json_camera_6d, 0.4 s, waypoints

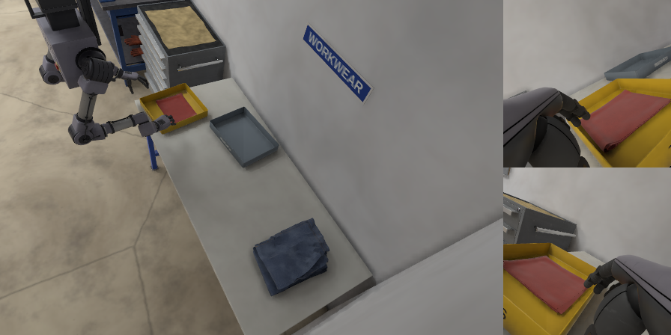R -542 -264 1924, -13 15 98, 66 -73 20, 91, tips 15 -6 124, 25 98 126, 5 100 125, -16 100 122, -39 97 106. L -736 -516 2058, 27 66 70, -93 38 0, 91, tips 15 6 124, 25 -100 126, 5 -100 126, -16 -100 122, -38 -96 106. Base. Camera 2415, 16 -56 -81
{"right": {"position": [-0.542, -0.264, 1.924], "rotation": [-0.743, -0.669, 0.004, 0.657, -0.728, 0.198], "gripper": 0.091, "thumb": [0.015, -0.006, 0.124], "index": [0.025, 0.098, 0.126], "middle": [0.005, 0.100, 0.125], "ring": [-0.016, 0.100, 0.122], "little": [-0.039, 0.097, 0.106]}, "left": {"position": [-0.736, -0.516, 2.058], "rotation": [0.267, 0.648, -0.713, -0.926, 0.377, -0.004], "gripper": 0.091, "thumb": [0.015, 0.006, 0.124], "index": [0.025, -0.100, 0.126], "middle": [0.005, -0.100, 0.126], "ring": [-0.016, -0.100, 0.122], "little": [-0.038, -0.096, 0.106]}, "base": [0.000, 0.000, 0.000]}

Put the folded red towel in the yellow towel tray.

{"right": {"position": [-0.571, -0.245, 1.906], "rotation": [-0.750, -0.662, 0.000, 0.651, -0.738, 0.181], "gripper": 0.096, "thumb": [0.015, -0.012, 0.123], "index": [0.026, 0.105, 0.125], "middle": [0.005, 0.106, 0.125], "ring": [-0.016, 0.106, 0.122], "little": [-0.039, 0.102, 0.103]}, "left": {"position": [-0.768, -0.502, 2.044], "rotation": [0.263, 0.647, -0.715, -0.922, 0.387, 0.011], "gripper": 0.096, "thumb": [0.015, 0.012, 0.123], "index": [0.026, -0.105, 0.125], "middle": [0.005, -0.106, 0.125], "ring": [-0.016, -0.106, 0.122], "little": [-0.040, -0.102, 0.103]}, "base": [0.000, 0.000, 0.000]}
